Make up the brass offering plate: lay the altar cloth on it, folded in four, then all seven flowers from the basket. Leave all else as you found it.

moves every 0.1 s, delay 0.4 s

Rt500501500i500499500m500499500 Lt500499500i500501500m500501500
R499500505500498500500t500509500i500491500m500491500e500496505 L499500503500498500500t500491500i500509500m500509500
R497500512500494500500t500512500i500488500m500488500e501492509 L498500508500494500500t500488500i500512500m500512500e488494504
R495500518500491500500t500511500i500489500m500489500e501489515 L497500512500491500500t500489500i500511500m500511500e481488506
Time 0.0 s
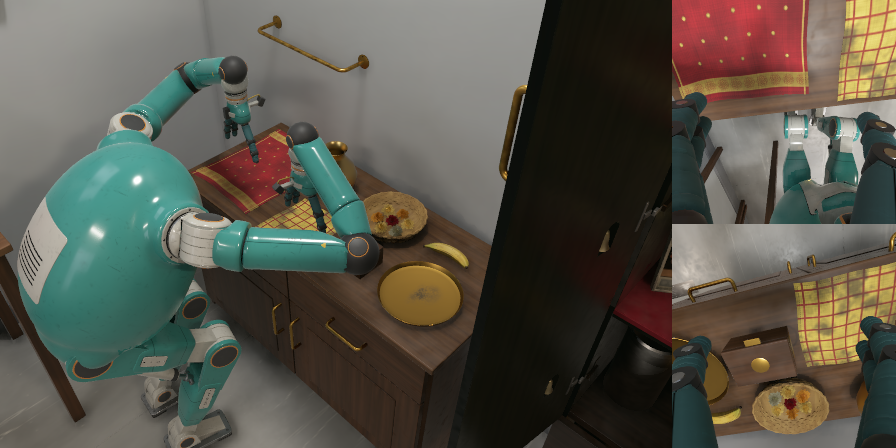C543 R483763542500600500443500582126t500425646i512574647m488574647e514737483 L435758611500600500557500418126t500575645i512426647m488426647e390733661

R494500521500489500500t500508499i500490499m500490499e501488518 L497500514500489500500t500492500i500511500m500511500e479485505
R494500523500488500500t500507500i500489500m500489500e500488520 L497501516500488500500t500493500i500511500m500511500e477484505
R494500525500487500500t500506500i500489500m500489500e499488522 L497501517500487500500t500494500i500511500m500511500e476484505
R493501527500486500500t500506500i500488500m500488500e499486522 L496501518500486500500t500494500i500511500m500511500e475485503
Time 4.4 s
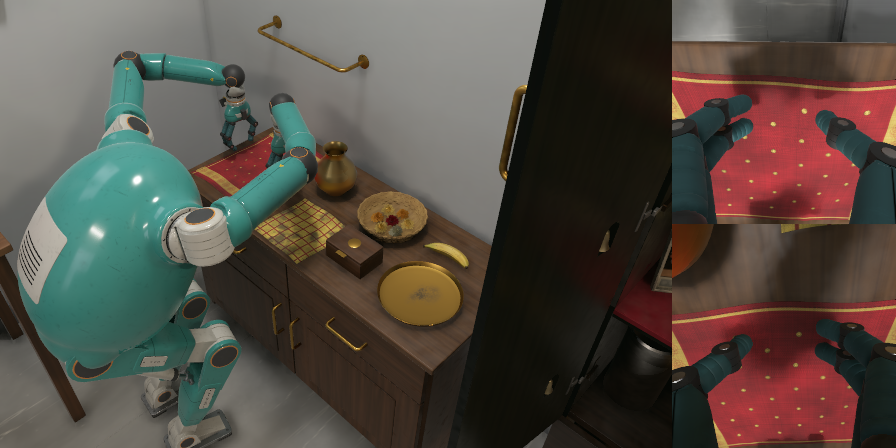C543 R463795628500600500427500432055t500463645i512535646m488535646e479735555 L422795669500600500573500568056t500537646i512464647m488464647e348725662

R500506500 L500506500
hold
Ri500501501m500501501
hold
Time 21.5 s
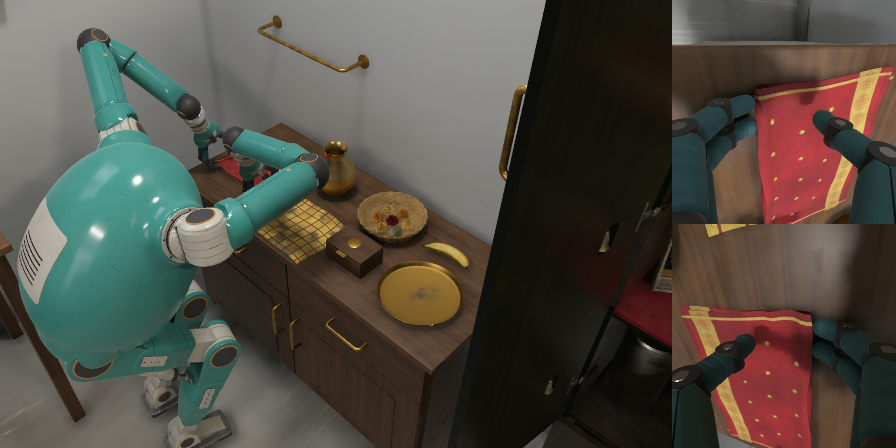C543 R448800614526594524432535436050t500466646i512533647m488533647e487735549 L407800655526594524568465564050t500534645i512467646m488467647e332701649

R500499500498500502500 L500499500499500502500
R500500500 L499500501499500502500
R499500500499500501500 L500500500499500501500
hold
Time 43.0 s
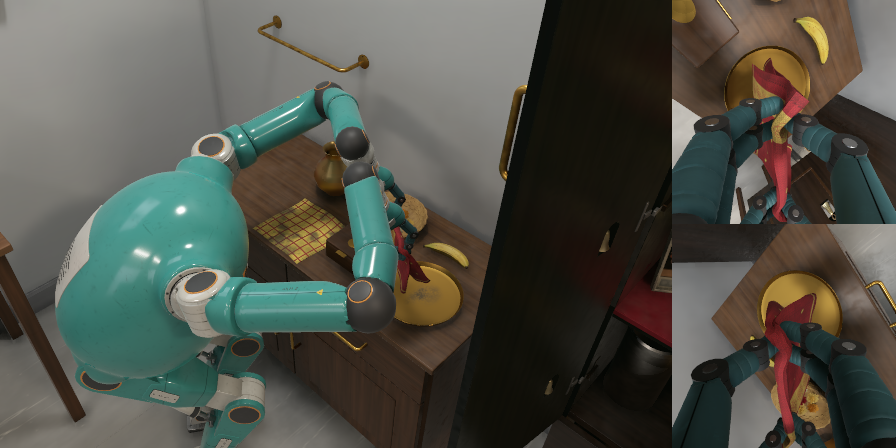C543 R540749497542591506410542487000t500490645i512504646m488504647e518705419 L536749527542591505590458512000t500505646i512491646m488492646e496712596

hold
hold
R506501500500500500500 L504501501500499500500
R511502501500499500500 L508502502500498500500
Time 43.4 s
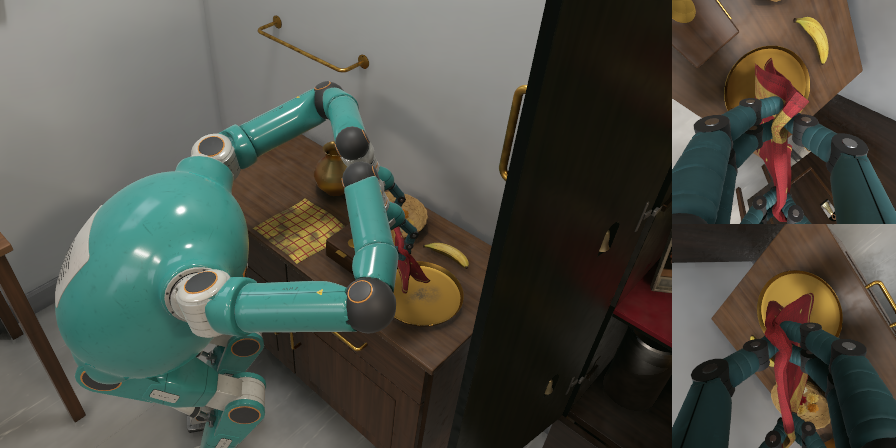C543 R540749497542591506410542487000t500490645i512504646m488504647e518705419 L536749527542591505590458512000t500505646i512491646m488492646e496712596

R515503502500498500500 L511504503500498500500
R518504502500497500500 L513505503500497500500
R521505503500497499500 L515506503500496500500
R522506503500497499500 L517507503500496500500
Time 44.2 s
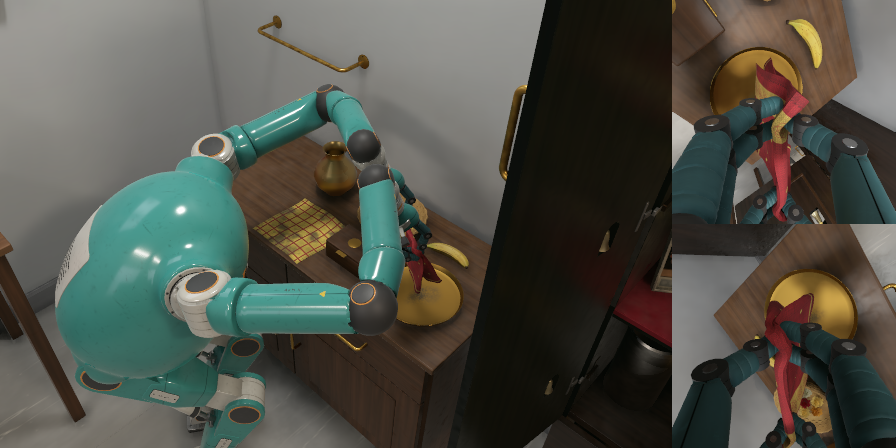C543 R549751498541591507411542482000t500490645i512504646m488504647e519708420 L543751529542591507589458517000t500505646i512491646m488492646e497714595

R525511505500497499500 L519512506501496500500
R524512506500497499500e503505507 L518512505500496500500
R523512506500497499500 L518512506500496500500
R523511506500497500500 L518512506500496500500
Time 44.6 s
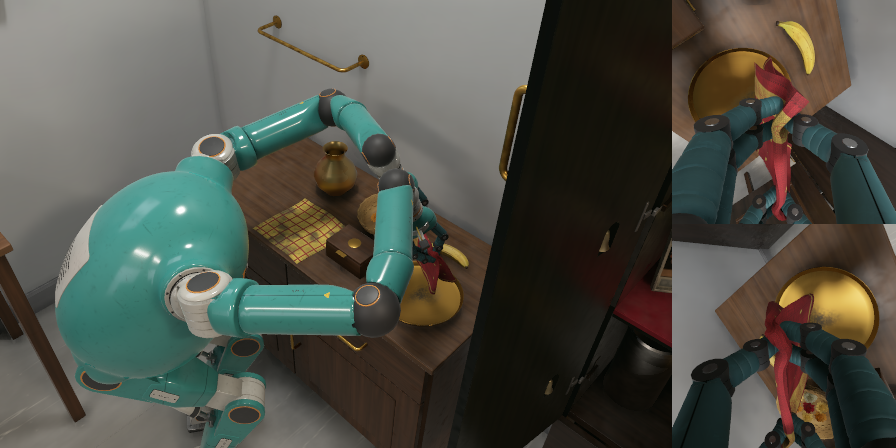C543 R558755501540591510412541476000t500490645i512504646m488504647e520711421 L551754531541591510588458523000t500505646i512491646m488492646e499716593

R522512506500497500500 L517513506500497499500
R521513506501497499500 L515515505500497500500
R518514506501497499500 L514515505500497500500
R517514505500498500500 L513514505500497500500
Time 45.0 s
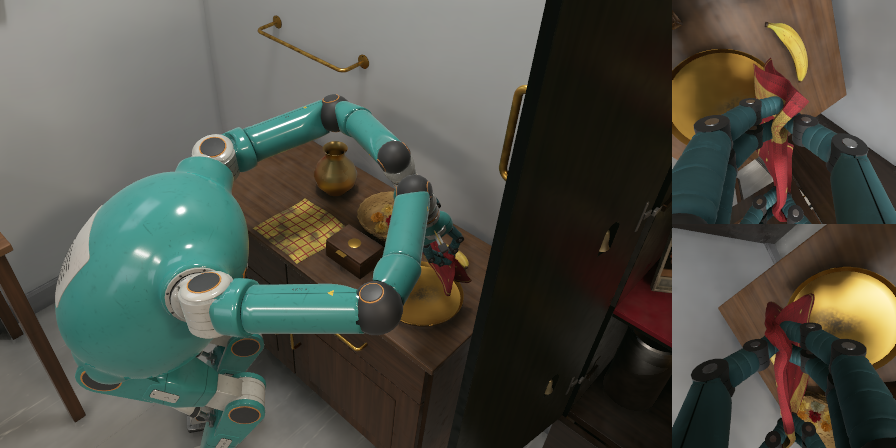C543 R568760504540591512414542471000t500490645i512504646m488504647e522714425 L559759533540591512587458528000t500505646i512491646m488492646e500719591

R514513506500498500500 L511513505
R512512505500498499500 L510512505500498500500
R510510504 L508511504
R508508502500499499500 L506508503500499499500
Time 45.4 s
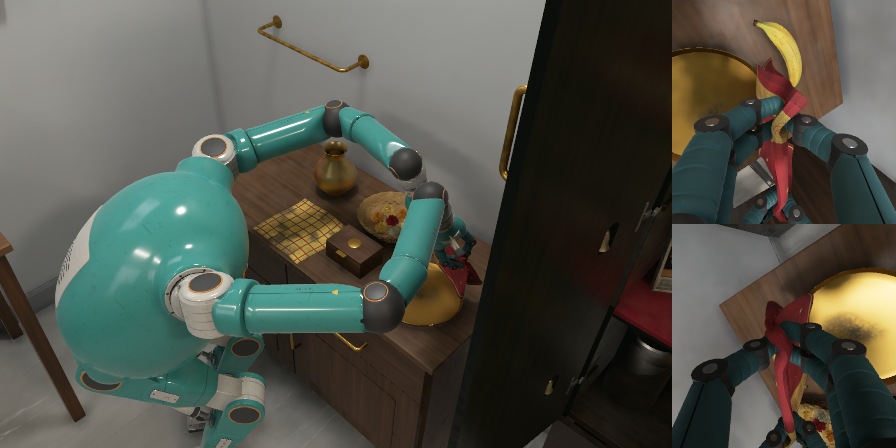C543 R576766506539591515415542468000t500490645i512504646m488504647e523718429 L565765535539591514585458531000t500505646i512491646m488492646e502722589

R504505501 L503505501
hold
L500500500
hold
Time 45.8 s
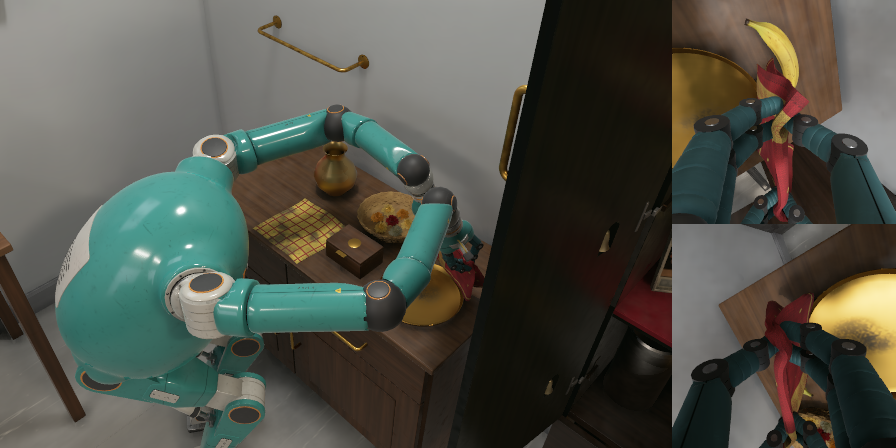C543 R581770509539591515416542466000t500490645i512504646m488504647e524721433 L569770537539591515585458534000t500505646i512491646m488492646e502725589

hold
hold
hold
hold
hold
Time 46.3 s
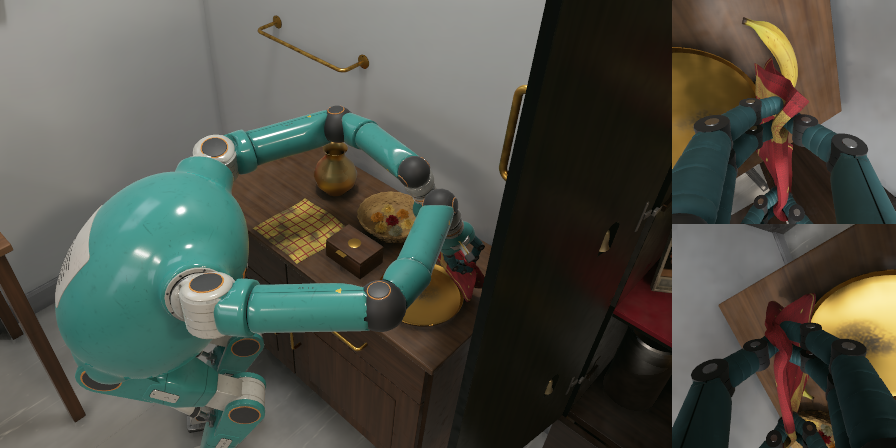C543 R581771509539591515416542465000t500490645i512504646m488504647e524722433 L570771537540591515584458534000t500505646i512491646m488492646e502725588

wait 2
R499503499 L499503500
R498505498 L498505499
R497507497 L497506498
R497506497 L496507497e501499498
R496506497 L495507497
R495506496 L494506497
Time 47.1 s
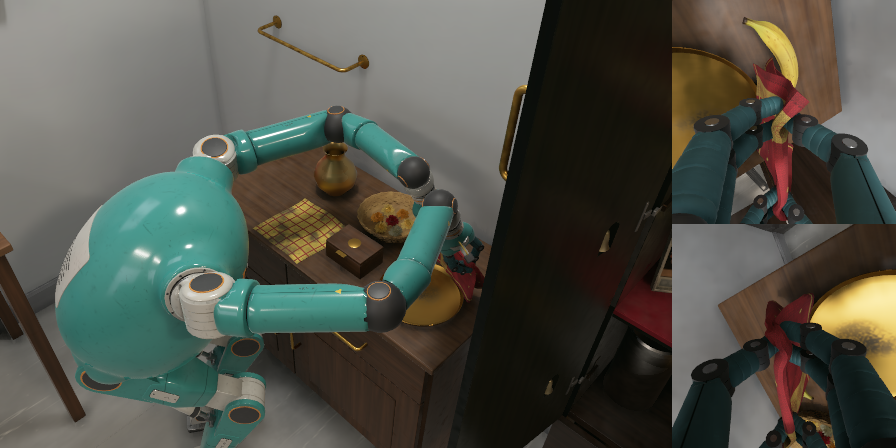C543 R581772509539591516416542465000t500490645i512504646m488504647e524722433 L569772537540591515584458534000t500505646i512491646m488492646e502726588

R494506496 L493506497
R493505496 L492505496
R491505496 L491505497
R490505496 L490505497
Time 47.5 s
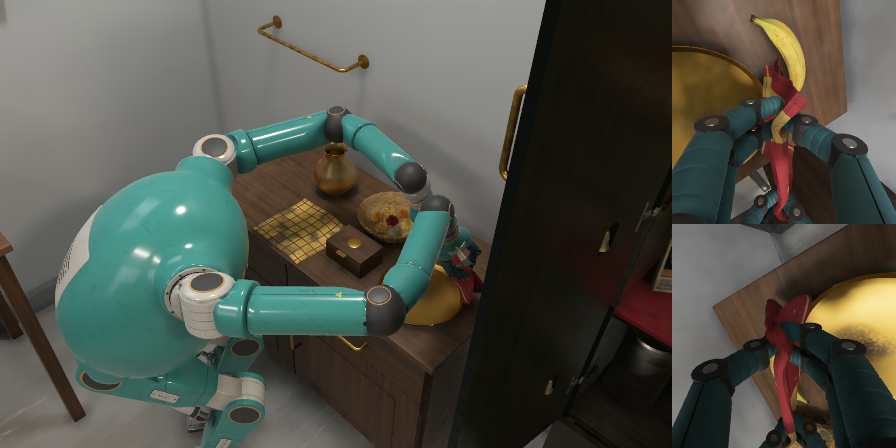C543 R579775507540591515417542465000t500490645i512504646m488504647e524723431 L568774536540591515584458534000t500505646i512491646m488492646e502726589

R489504495 L490504497
R489505495 L489504496
R489505495 L489505496
R489506495500500501500 L489506496
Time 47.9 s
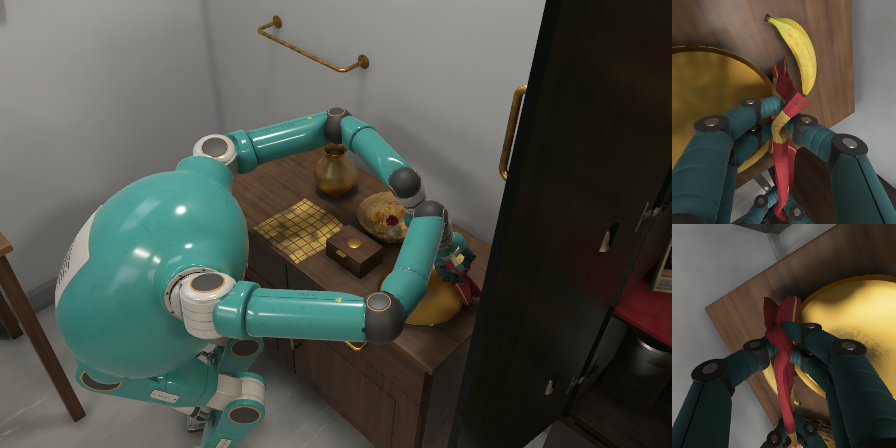C543 R576777506540591516416542465000t500490645i512504646m488504647e524724428 L564777534540591515584458534000t500505646i512491646m488492646e502727589

R489506495e498499492 L489506496
R489507495e498497493 L489506496
R489506495e498499493 L488506496
R489506496 L488507496
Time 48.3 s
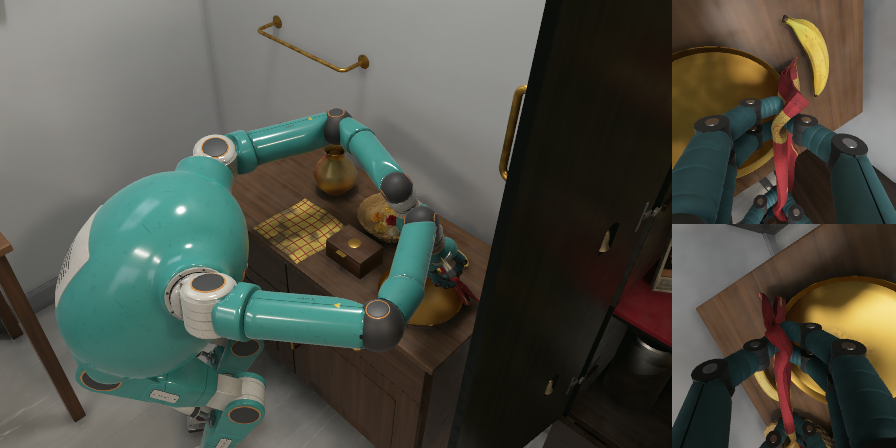C543 R571779504540591516417542465000t500490645i512504646m488504647e523725424 L559779532540591515584458534000t500505646i512491646m488492646e502728590

R489507495 L488507496
R490507495 L489507496
R490507496 L489508496
R490508496 L489508497
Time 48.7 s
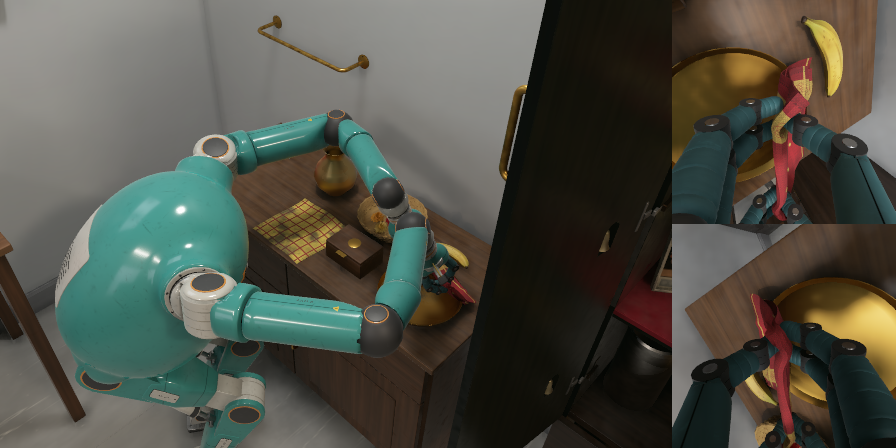C543 R566782502539591516416542465000t500490645i512504646m488504647e522725421 L555781530540591515584457534000t500505646i512491646m488492646e502729590

R490509496 L490508497
R490508496 L490508496
R491508496 L490509497
R492509496 L491509497
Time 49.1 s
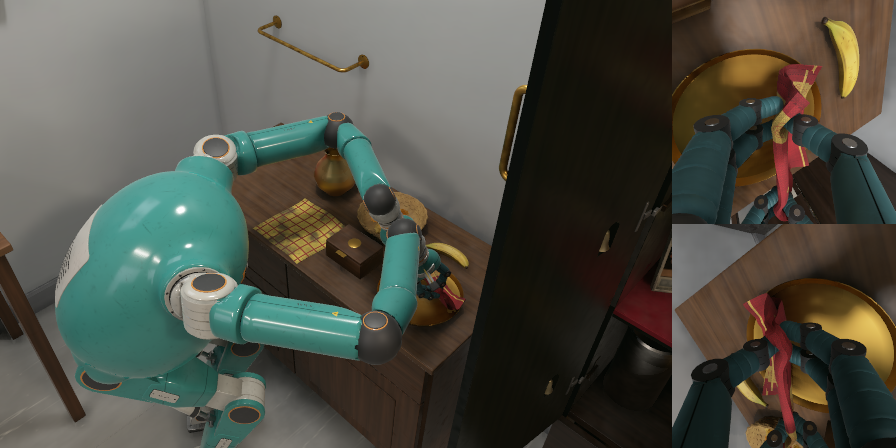C543 R562785500539591516416542465000t500490645i512504646m488504647e522726418 L550785528540591515584458534000t500505646i512491646m488492646e502731590

R492509496 L492508497
R493509496 L493508497
R493508497 L493508498
R494508498 L493508498
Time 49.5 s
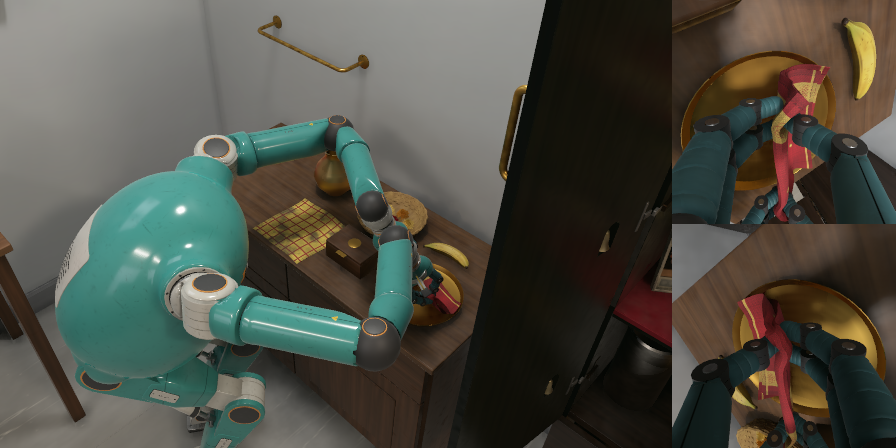C543 R558788498539591516416542465000t500490645i512504646m488504647e521728416 L546788527540591515584458534000t500505646i512491646m488492646e502733590

R495508498 L494508498
R495508497 L494508498
R495507497 L494507498
R495506498 L495507499
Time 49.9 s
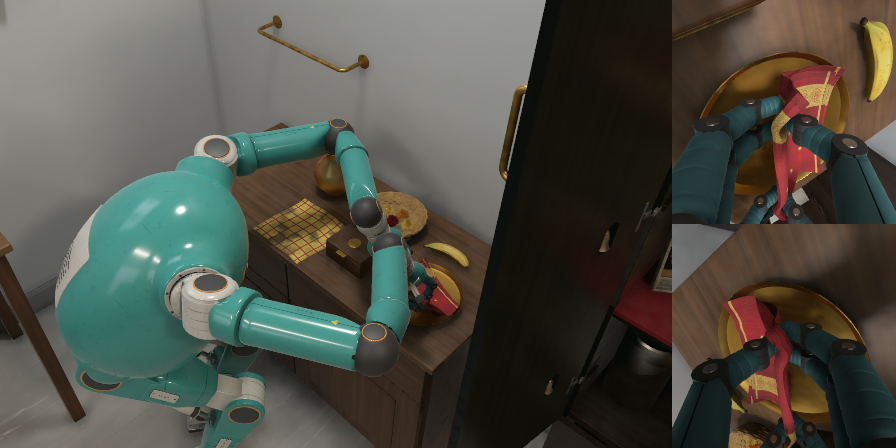C543 R554792497539591516416542465000t500490645i512504646m488504647e521729414 L542792525540591515584458534000t500505646i512491646m488492646e502735589

R496506498 L496506499
R497505498 L497506499
R498503499
hold
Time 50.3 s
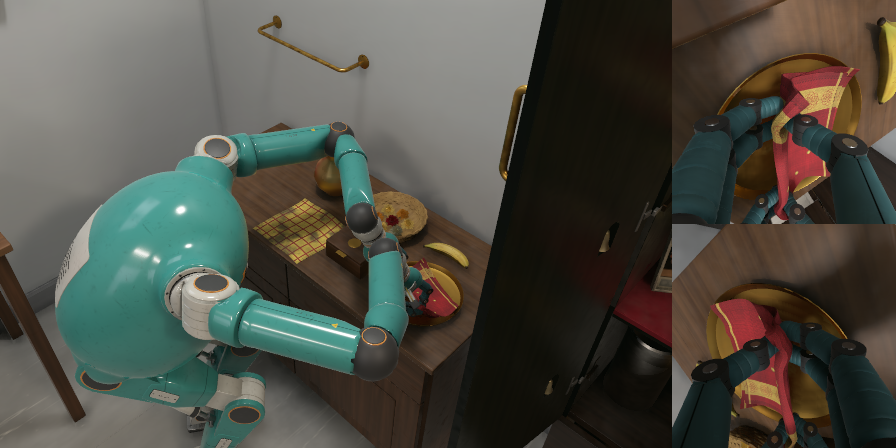C543 R552795496539591516416542465000t500490645i512504646m488504647e520731413 L540795524540591515584458534000t500505646i512491646m488492646e502738589

hold
hold
hold
Rt500513494i500492496m500490495 L500500501500500501500t500488493i500510496m500509496
